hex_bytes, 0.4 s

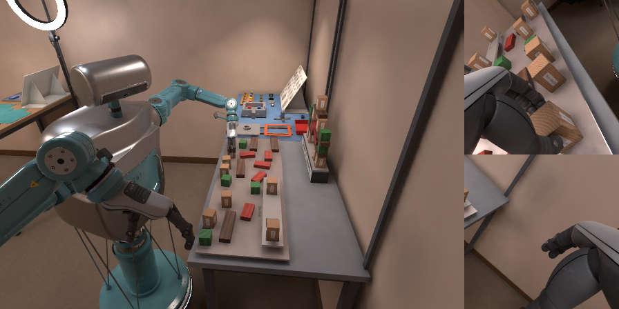R -152 397 358, 0 100 0, 100 0 -8, 96, tips 15 -12 123, 21 106 124, 4 106 125. L -23 676 1208, 0 100 0, -10 0 100, 36, tips 15 -22 124, 21 -73 125, 4 -74 125. Base. Camera 729, -1 51 86, 100 3 0

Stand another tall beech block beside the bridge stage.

8008008008008008000008008008008008008008008008007C778E5407FF7EF76DC8A80180D8097F68117FF7FC80D809800800800
